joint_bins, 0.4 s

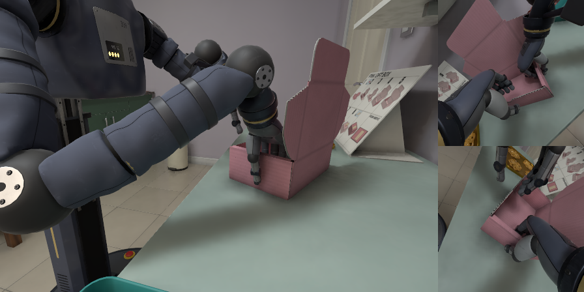R joints 29 21 -30 107 50 -89 -22, 483 -79 827, -3 -6 -100, 42 90 -7, 3, tips 15 35 123, 16 54 124, 5 53 123, -12 53 120, -27 54 109. L joints 46 28 -62 132 19 -95 56, 444 28 907, 14 -4 -99, -94 31 -15, 36, tips 15 -22 124, 21 -72 126, 4 -72 125, -12 -74 121, -27 -75 109. Torso joints 655. Base. Camera 496 -507 1011, -22 94 -27, 97 24 1

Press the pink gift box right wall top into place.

150 128 128 88 156 127 79 0 128 128 128 128 129 129 128 128 128 128 128 128 128 128 128 127 87 104 105 65 99 161 96 128 128 128 128 128 128 128 128 128 128 128 128 128 128 128 128 128 128 128
